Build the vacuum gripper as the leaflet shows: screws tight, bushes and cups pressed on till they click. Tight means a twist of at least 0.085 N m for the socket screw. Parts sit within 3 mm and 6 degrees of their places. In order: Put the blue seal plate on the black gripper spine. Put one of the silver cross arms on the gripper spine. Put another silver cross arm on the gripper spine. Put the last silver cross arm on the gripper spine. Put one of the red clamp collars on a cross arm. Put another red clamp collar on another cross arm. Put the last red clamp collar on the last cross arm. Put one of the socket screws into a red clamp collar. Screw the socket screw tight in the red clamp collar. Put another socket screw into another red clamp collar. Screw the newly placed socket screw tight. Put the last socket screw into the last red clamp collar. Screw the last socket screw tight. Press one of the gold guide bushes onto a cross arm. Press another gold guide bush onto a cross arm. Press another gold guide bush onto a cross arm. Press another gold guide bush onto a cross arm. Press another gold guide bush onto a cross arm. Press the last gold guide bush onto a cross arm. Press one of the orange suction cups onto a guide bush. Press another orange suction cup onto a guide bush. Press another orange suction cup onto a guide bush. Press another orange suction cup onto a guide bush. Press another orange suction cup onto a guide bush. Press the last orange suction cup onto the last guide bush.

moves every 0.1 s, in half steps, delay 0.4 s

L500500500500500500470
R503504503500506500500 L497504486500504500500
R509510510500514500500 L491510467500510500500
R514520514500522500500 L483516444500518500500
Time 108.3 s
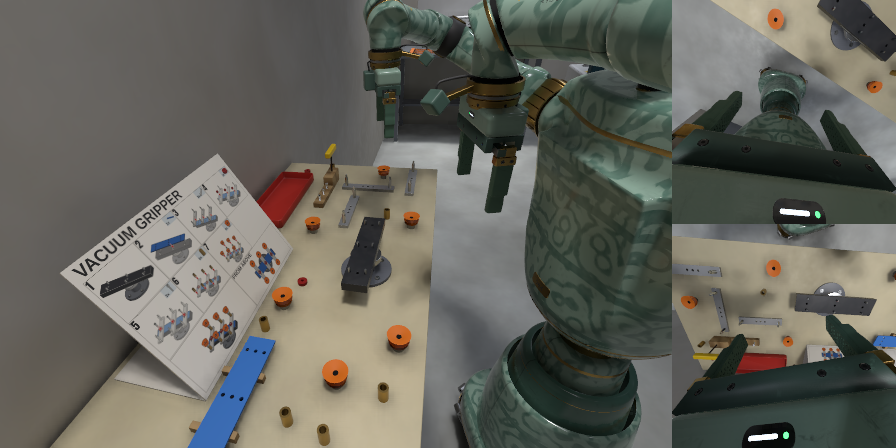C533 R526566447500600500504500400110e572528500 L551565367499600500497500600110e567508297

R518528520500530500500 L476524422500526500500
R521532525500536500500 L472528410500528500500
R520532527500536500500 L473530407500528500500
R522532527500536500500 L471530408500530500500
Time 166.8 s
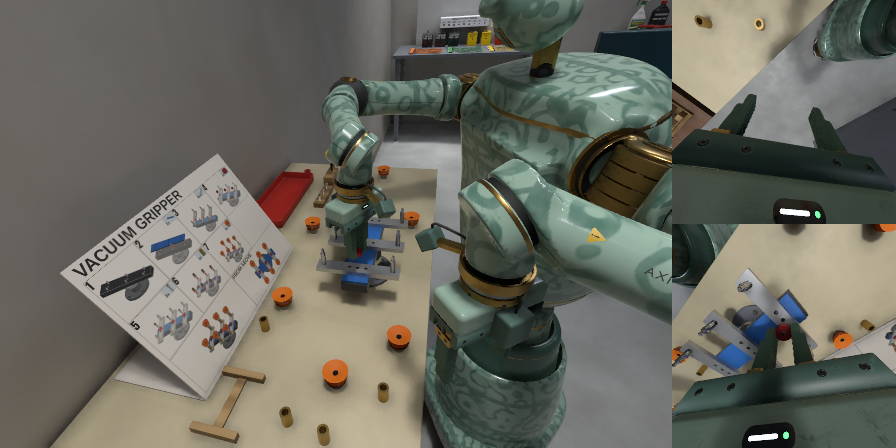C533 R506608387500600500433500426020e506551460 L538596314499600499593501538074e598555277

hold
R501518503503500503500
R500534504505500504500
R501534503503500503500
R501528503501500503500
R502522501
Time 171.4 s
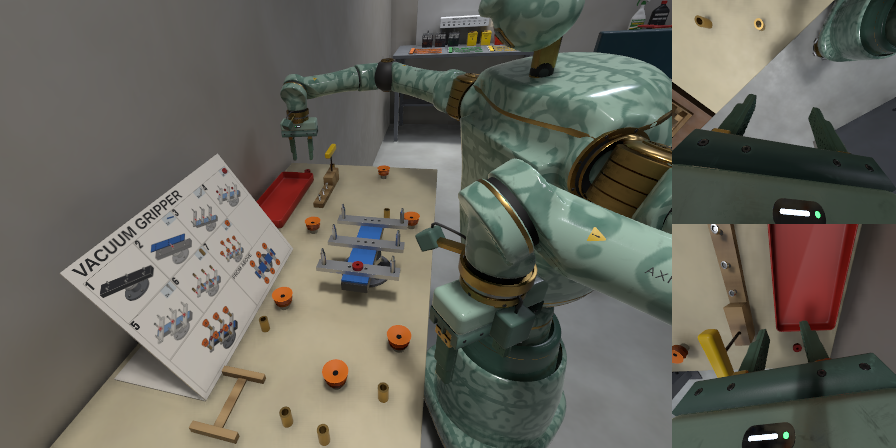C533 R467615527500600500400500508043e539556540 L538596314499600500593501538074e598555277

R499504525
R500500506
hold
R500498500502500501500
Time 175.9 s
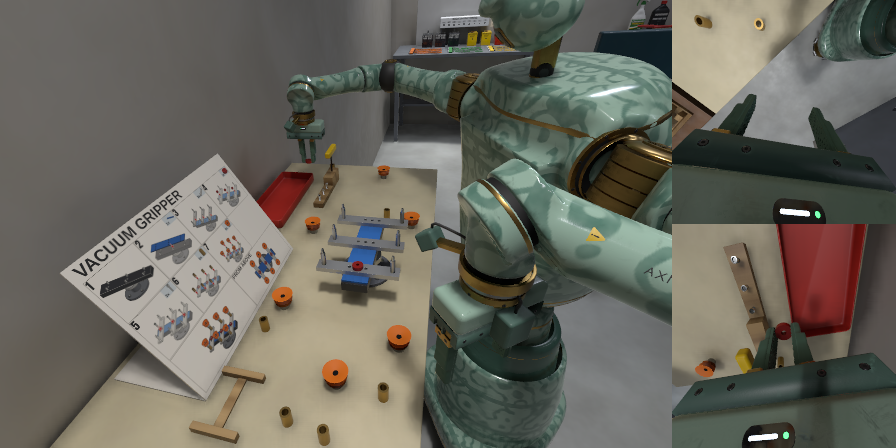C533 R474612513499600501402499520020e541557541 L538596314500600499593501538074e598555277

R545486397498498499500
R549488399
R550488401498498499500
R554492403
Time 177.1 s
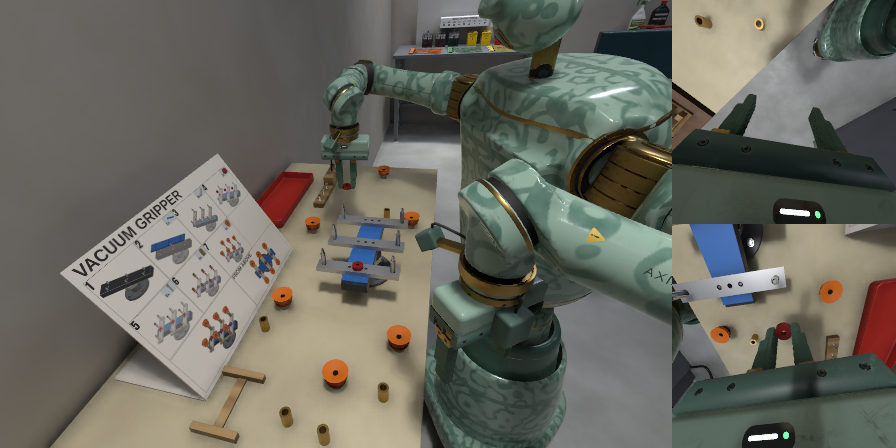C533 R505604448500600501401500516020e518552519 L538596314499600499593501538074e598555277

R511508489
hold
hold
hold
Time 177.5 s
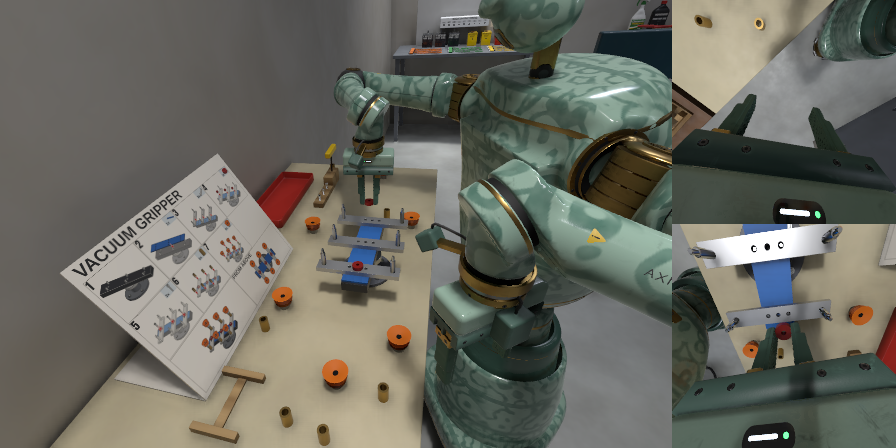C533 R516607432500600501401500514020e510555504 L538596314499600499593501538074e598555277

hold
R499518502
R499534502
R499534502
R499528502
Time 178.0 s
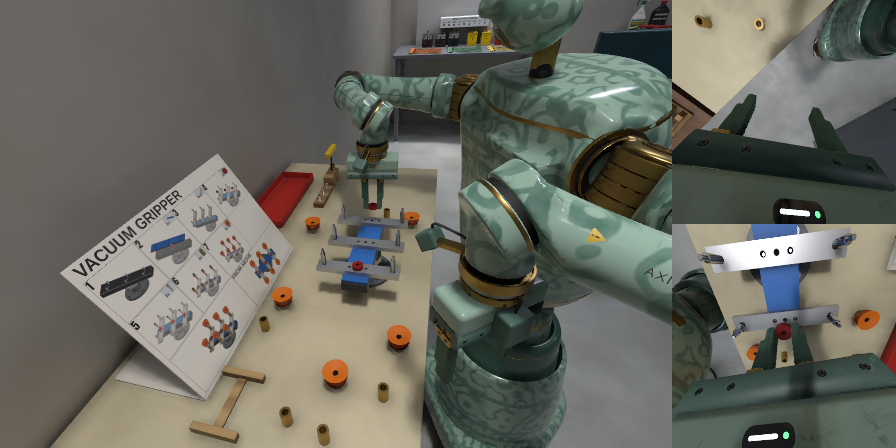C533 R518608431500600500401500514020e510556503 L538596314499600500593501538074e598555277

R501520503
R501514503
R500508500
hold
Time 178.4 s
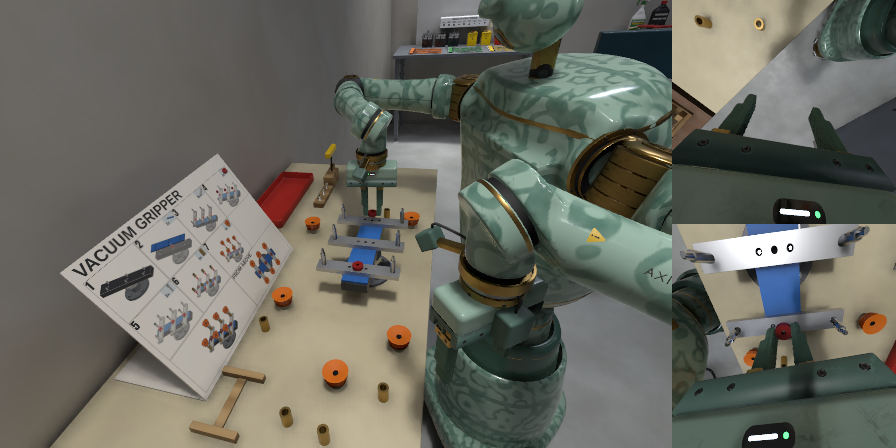C533 R517614431500600500401500514020e509559503 L538596314499600500593501538074e598555277

hold
hold
R502500501500500500529
hold
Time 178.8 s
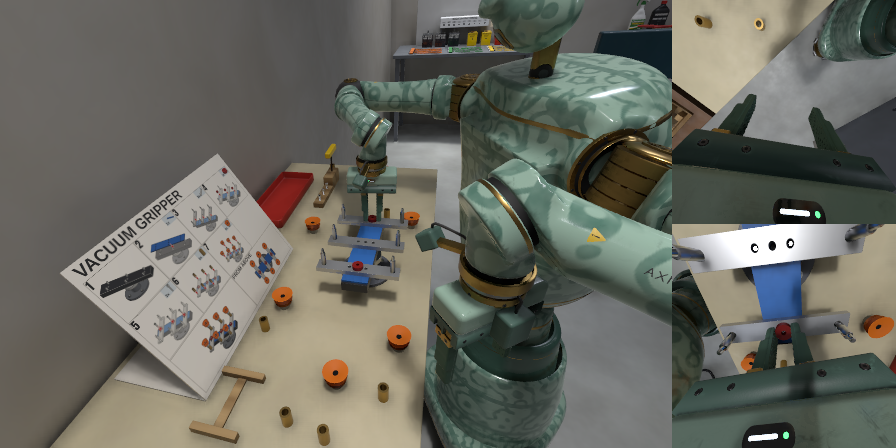C533 R517617431500600500401500514020e510561503 L538596314499600500593501538074e598555277

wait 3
R500500500
hold
hold
R500492500500504500500
R499478502500508500500
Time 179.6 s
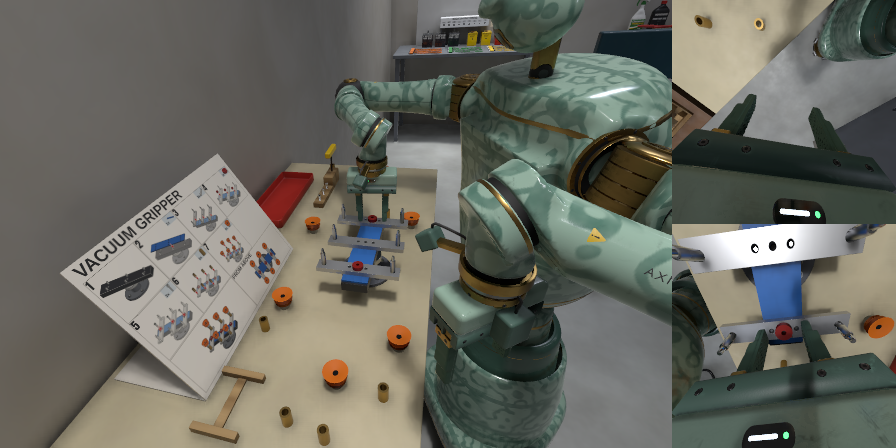C533 R517617431500600500401500514049e510561503 L538596314499600500593501538074e598555277

R496470509499516502500
R491472518497528501500
R486480527497536501500
R482488532497538501500
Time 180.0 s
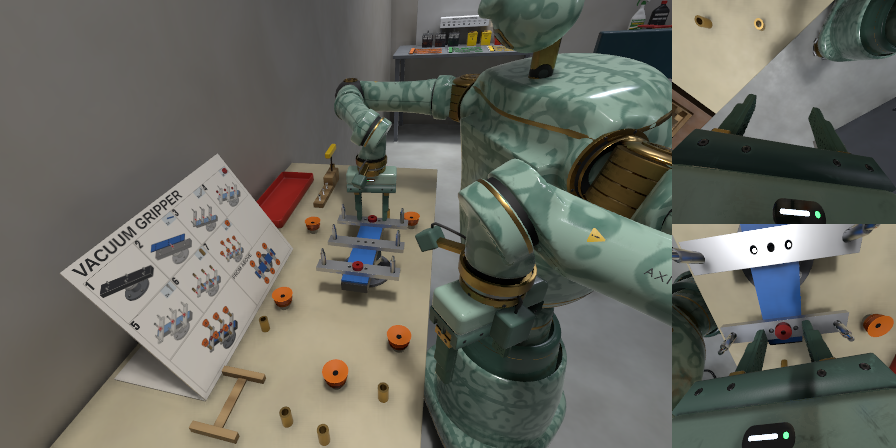C533 R517616431500600500401500516049e510561503 L538596314499600500593501538074e598555277

R480490531497538501500
R480494531498536499500
R480496531496536499500
R478496530496538500500
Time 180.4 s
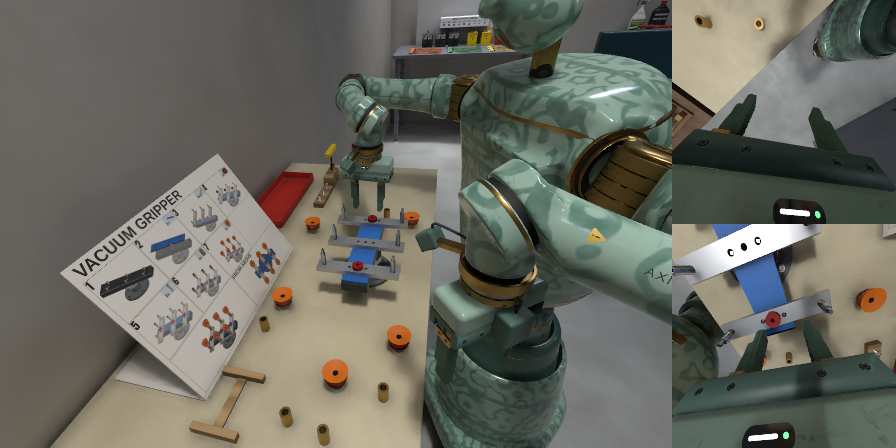C533 R515611436499600499407500538049e512559508 L538596314499600500593501538074e598555277

R478498530497538501500
R476500529498538499500
R475500527498538499500
R475500527498536499500
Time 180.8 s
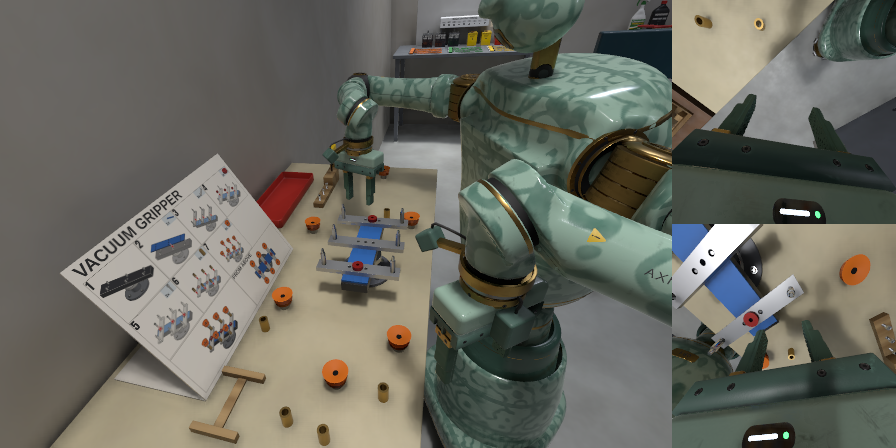C533 R510609442499600496422502562049e516560516 L538596314499600500593501538074e598555277

R475500527496536499500
R473502526496538499500
R471502525496538499500
R472502524496536499500
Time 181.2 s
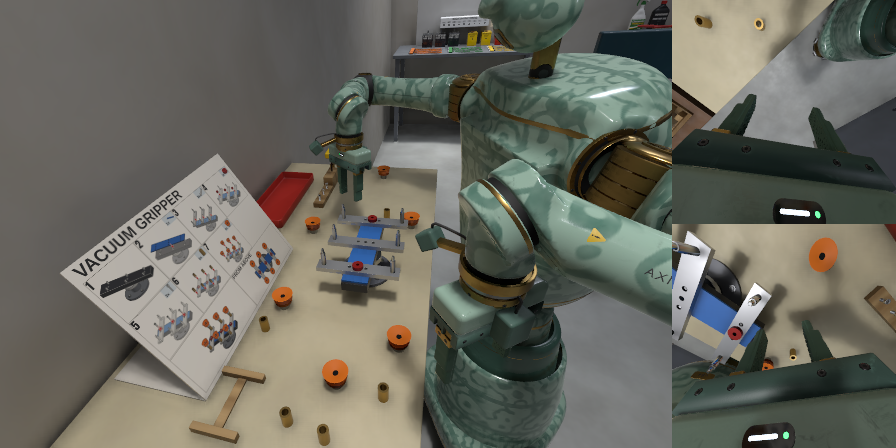C533 R504609449498600495444503582049e520561522 L538596314499600500593501538074e598555277

R471502521496536499500
R469504520496538499500
R467504520496538499500
R467504520498536499500
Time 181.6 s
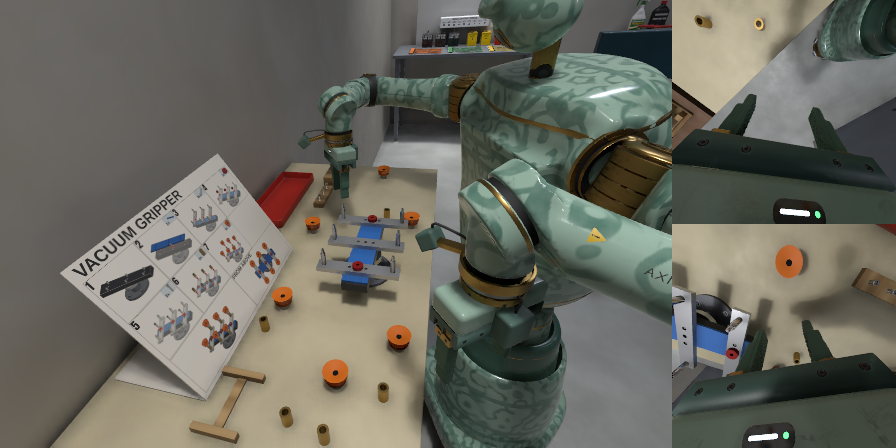C533 R498610455498600492470507595049e524563526 L538596314499600500593501538074e598555277

R466504517496536499500
R467504515496538499500
R465504513496538499500
R464506510497536497500
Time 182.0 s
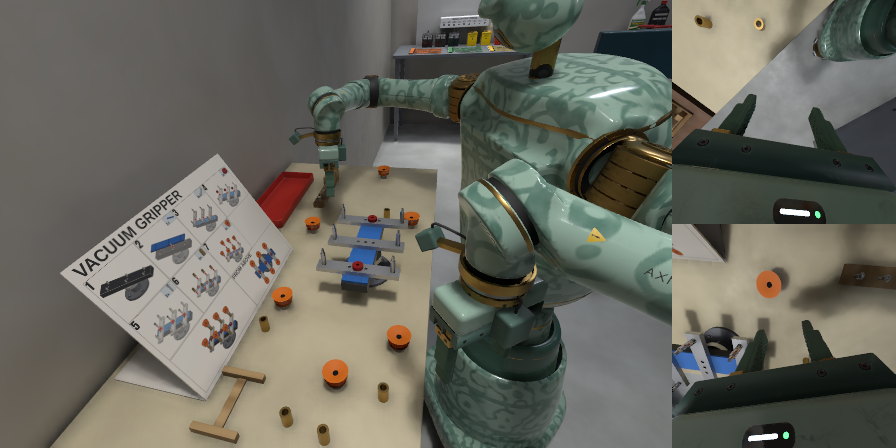C533 R490611459497599490498510599049e526564528 L538596314499600500593501538074e598555277

R465506508497536497500
R463506507494536498500
R464504506494536498500
R464506506497538497500
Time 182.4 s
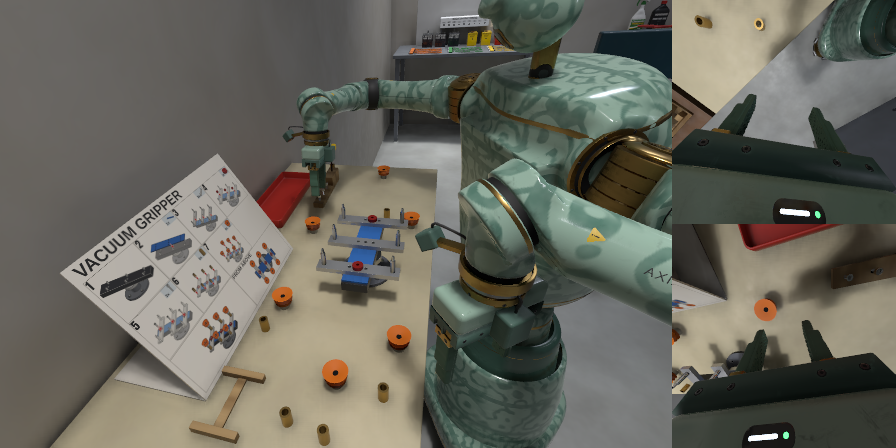C533 R482612462496599488527512595049e526566528 L538596314499600500593501538074e598555277

R463506503497538497500
R463506501495536496500
R464504499495536496500
R463506497495538496500
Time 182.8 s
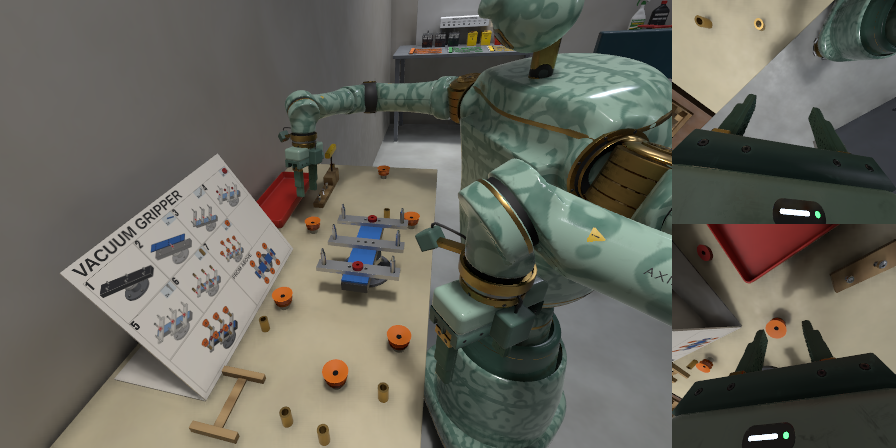C533 R474614463496599486553514583049e524568526 L538596314499600499593501538074e598555277

R463506497495538496500
R463506495495536496500
R464506493495536496500
R462506492497536497500
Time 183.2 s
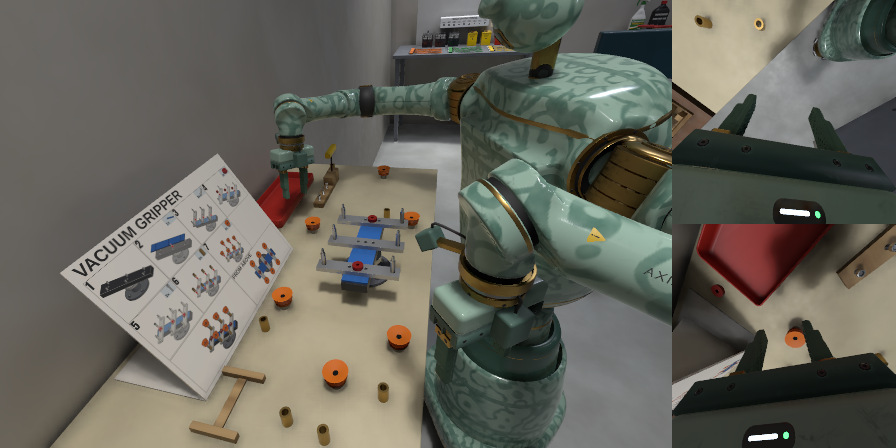C533 R466615464495599484576514564049e521570522 L538596314499600499593501538074e598555277

R462504492497536497500
R463504490495536496500
R466506489493536495500
R466506489495538496500
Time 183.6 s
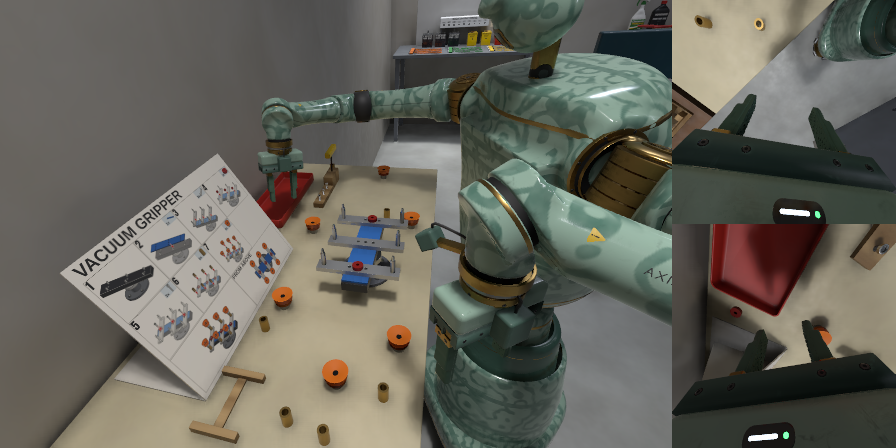C533 R457617462495598482591512539049e518572517 L538596314499600499593501538074e598555277

R464504487496538494500
R465504485494536493500
R465506485495536496500
R466504487495536496500
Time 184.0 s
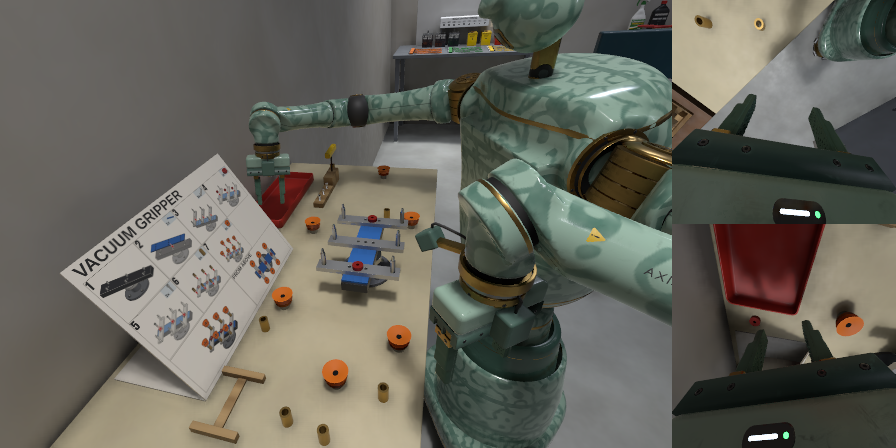C533 R449618460494598480599509512049e514573510 L538596314499600499593501538074e598555277

R474502490495526496500
R489502494498512499500
hold
R501498503500500500500
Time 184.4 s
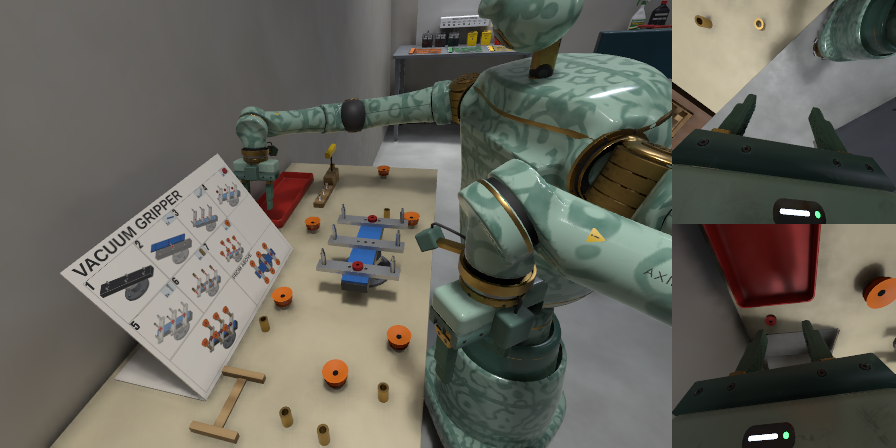C533 R441620456493597478598503483049e510574502 L538596314499600499593501538074e598555277

hold
hold
R495500496500506500500
R489500494499512497500
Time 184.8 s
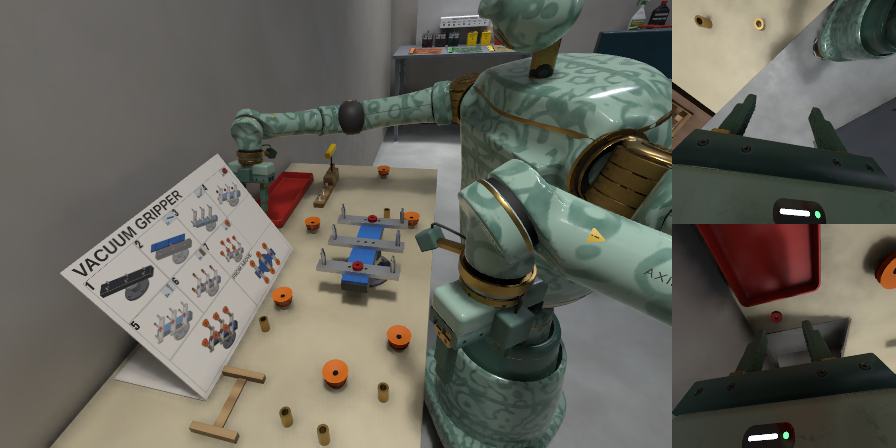C533 R439620455492597478597502474049e509574498 L538596314499600499593501538074e598555277

R491500495499510497500
hold
hold
hold
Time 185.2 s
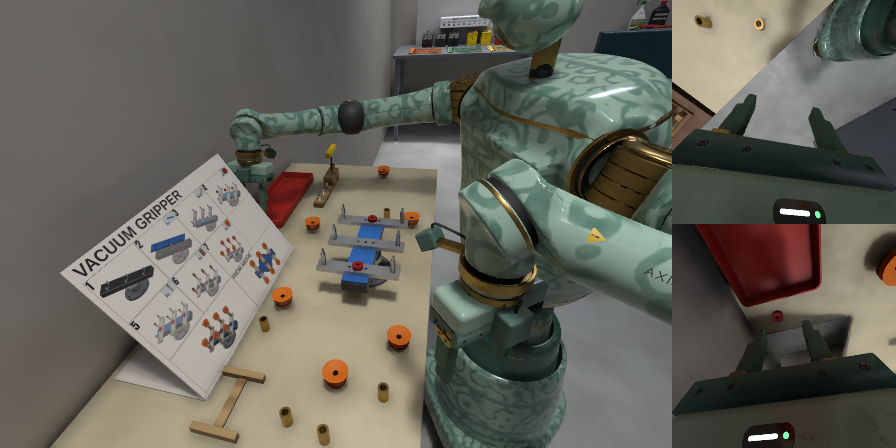C533 R438620455492597478596501471049e508573497 L538596314499600499593501538074e598555277

hold
hold
R502500501
hold
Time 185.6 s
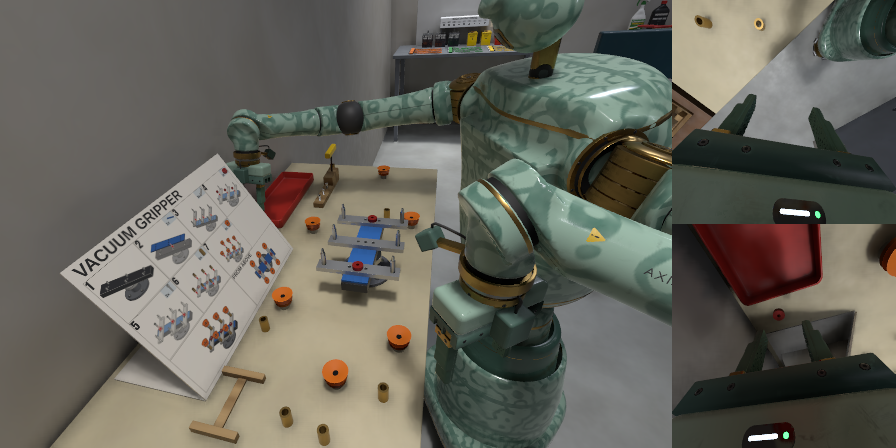C533 R437620454492597477595500468049e508573495 L538596314499600499593501538074e598555277

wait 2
R498522495
R493546489497500501500
R489560485
R489564485
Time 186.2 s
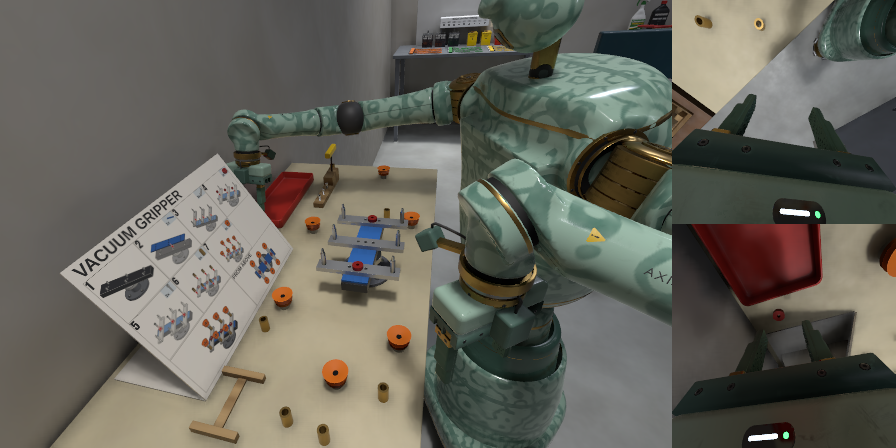C533 R437621454492597478595500468049e508573495 L538596314499600500593501538074e598555277

R494550487
R497532492
R499514497
hold
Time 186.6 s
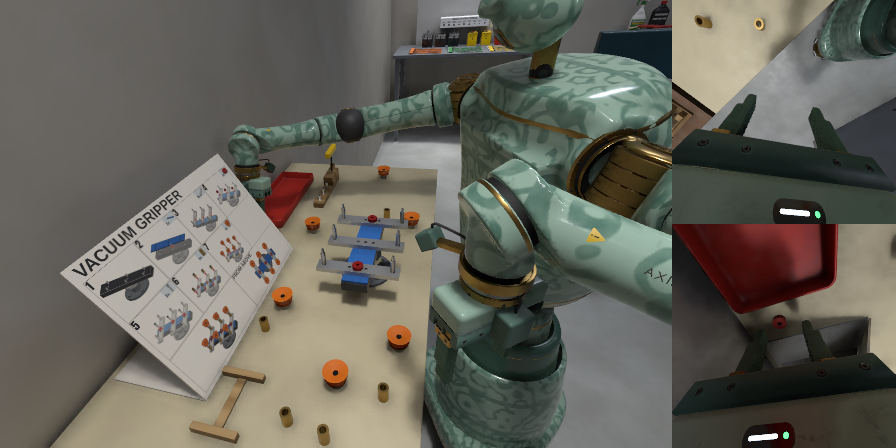C533 R435631452492597476595500468049e508577491 L538596314499600499593501538074e598555277

hold
R500498500500500500460
R500498500500500500460
R500498500500500500465
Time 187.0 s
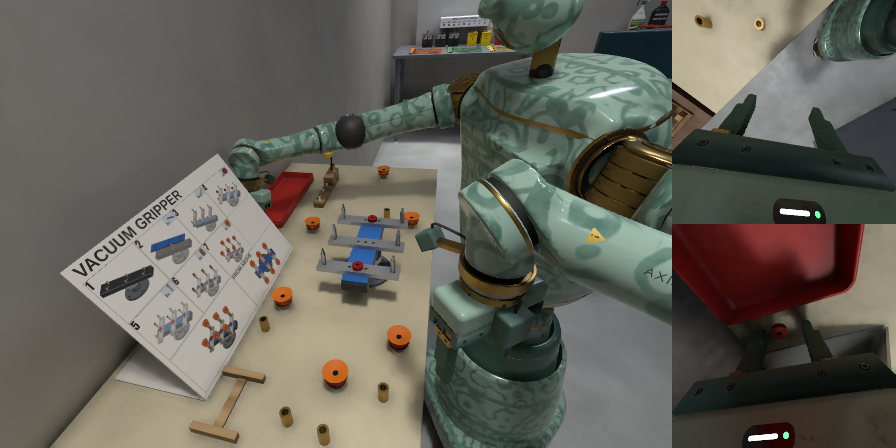C533 R434638450492597476595500468049e507580486 L538596314499600499593501538074e598555277

hold
R502494501
R506474502502496501500
R514452508502492501500
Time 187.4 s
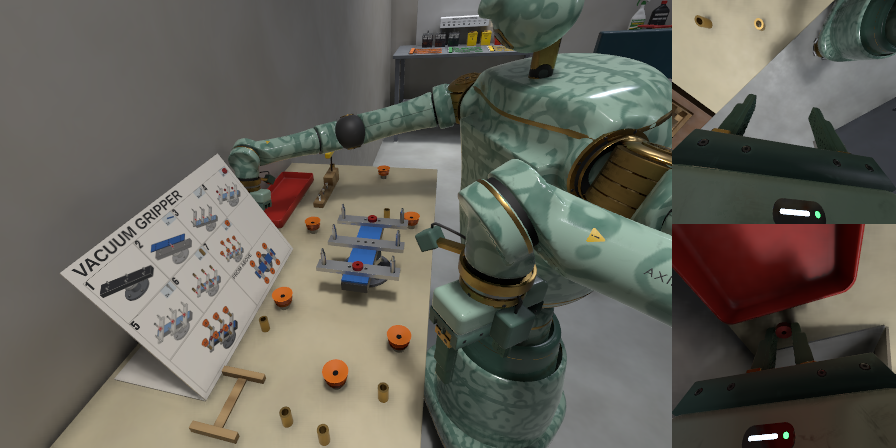C533 R434638450492597476595500468021e507580486 L538596314499600500593501538074e598555277

R539438517500484500500
R566432529501476498500
R585436536503474499500
R594444533503472497500
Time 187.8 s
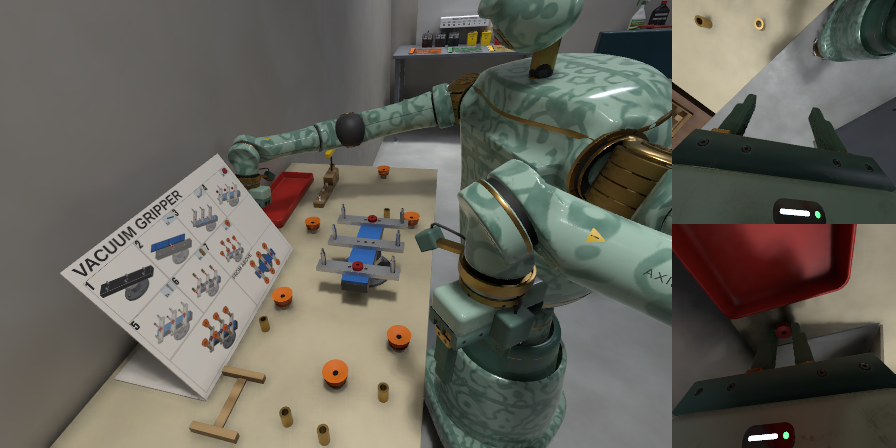C533 R435634451492597477595501470021e507579487 L538596314500600500593501538074e598555277

R598448528501472496500
R598448524501472496500
R601450517501472496500
R602452506501472496500
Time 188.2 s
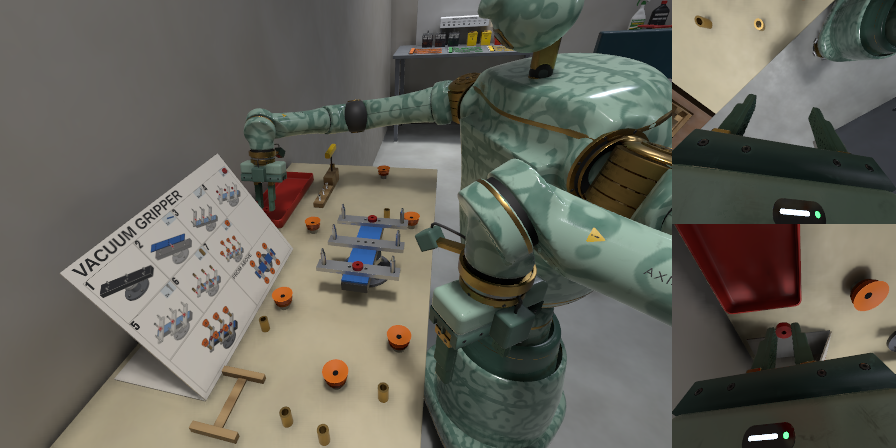C533 R449620457494597478599503487021e512576506 L538596314499600500593501538074e598555277

R602454491501472496500
R600454478501472496500
R596458461501472496500
R589462446499472497500
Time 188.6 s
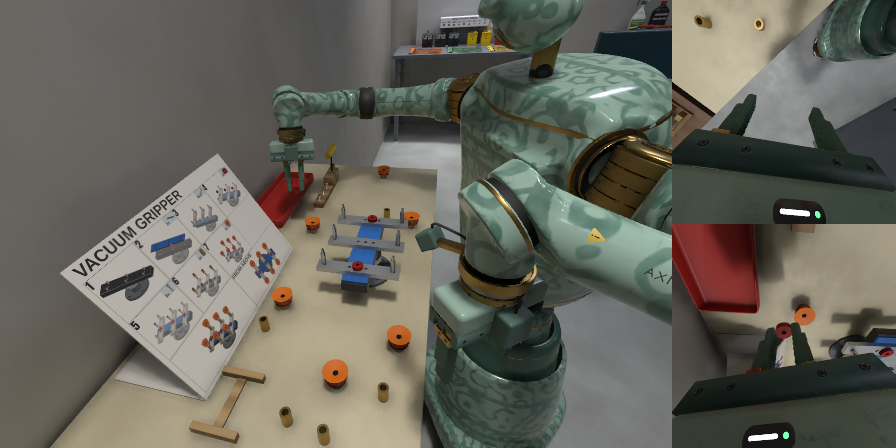C533 R471608462500598479600502508021e521571522 L538596314500600500593501538074e598555277

R576468428499472497500
R567474414499472497500
R555484405499472497500
R544492399499474497500
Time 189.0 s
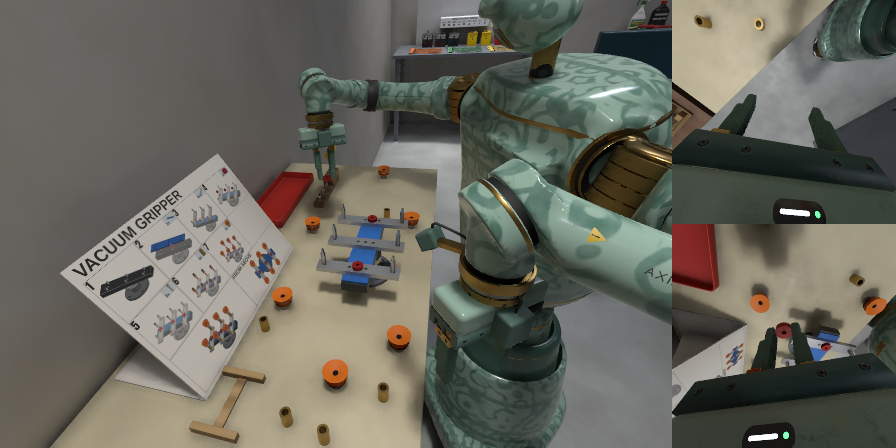C533 R492599456505598480596501528021e525567527 L538596314499600500593501538074e598555277

R535502396497474497500
R527514395496472499500
R520534401496472499500
R513548413496474499500
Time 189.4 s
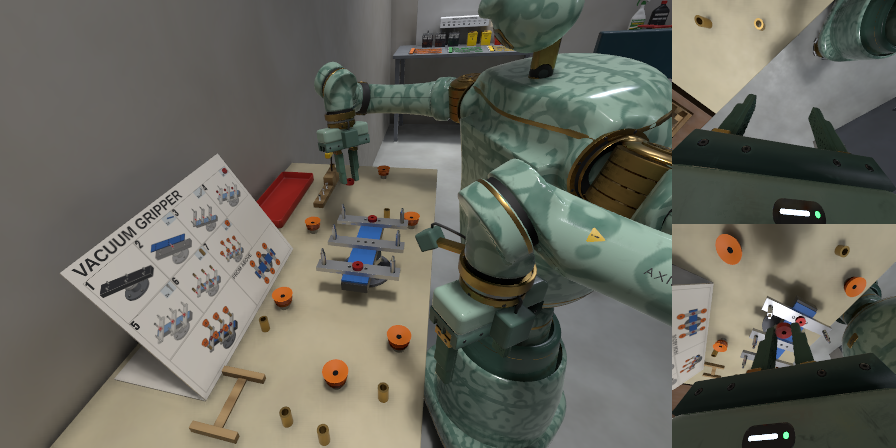C533 R506594437510598482588500548021e516566516 L538596314500600499593501538074e598555277

R509552443496480500500
R504546474496488500500
R501526492498494499500
R501508498
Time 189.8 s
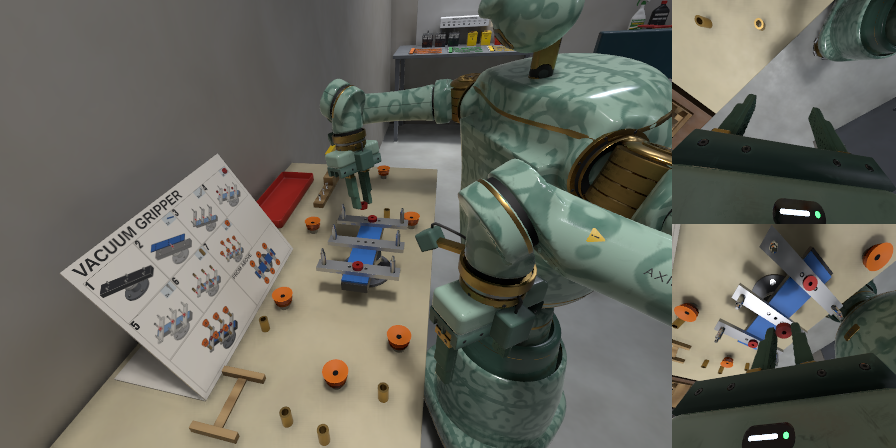C533 R511600415516597483576499565021e507568495 L538596314499600499593501538074e598555277

hold
hold
hold
R500516500497500501500
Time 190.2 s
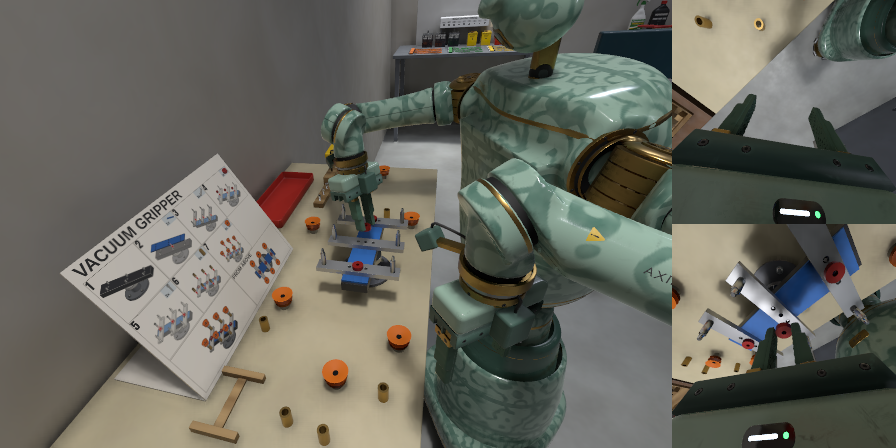C533 R512608409517597483570500571021e506573489 L538596314499600499593501538074e598555277

R499532497
R499534497
R500526500
R500518500e506520500
R500514500e504516500
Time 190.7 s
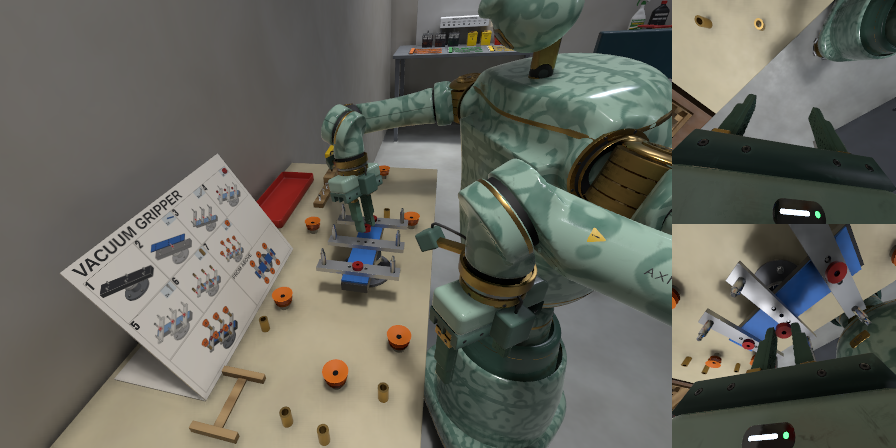C533 R512609409517597483570500571021e507574489 L538596314499600500593501538074e598555277

hold
hold
hold
R500500500500500500522
